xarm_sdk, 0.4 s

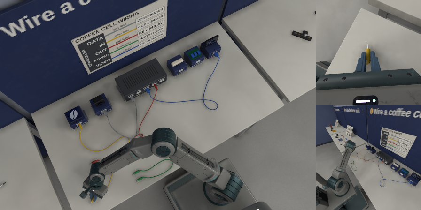R 334 572 21, -27 44 -86, 85 53 0, 10. Base. Camera 122 313 1441, 32 -17 -93, -49 -87 -1
arm.set_servo_cartesian([334.1, 572.0, 21.1, 179.9, -31.0, 122.0])
arm.set_gripper_position(79)
base.move(0.0, 0.0, 0.0)

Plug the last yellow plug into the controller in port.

arm.set_servo_cartesian([363.2, 527.1, 77.2, 179.8, -30.9, 106.8])
arm.set_gripper_position(0)
base.move(0.1, 0.0, 0.0)
